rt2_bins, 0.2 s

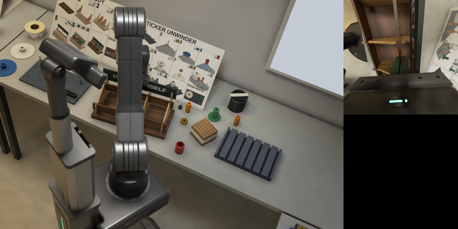R 338 347 119, 0 0 -100, 80 60 0, 5. Base. Camera -449 -678 1507, 46 46 -76, 79 -60 11

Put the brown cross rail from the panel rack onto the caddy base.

0 128 128 128 128 128 128 209 128 128 128
